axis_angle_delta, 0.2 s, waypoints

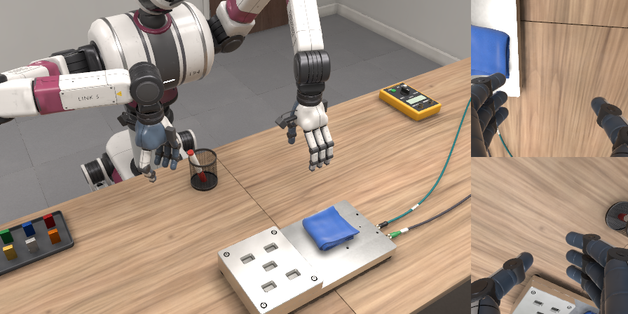R 510 -149 207, 0 1 -100, -57 82 0, 39, tips 0 -29 145, 23 28 147, 0 28 147, -23 27 147. L 619 209 193, 3 0 -100, -100 1 -3, 101, tips 0 60 145, 23 -59 147, 0 -58 146, -23 -58 146. Camera 1339 -414 920, -68 39 -62, 51 86 -1

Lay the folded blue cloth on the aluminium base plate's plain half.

done
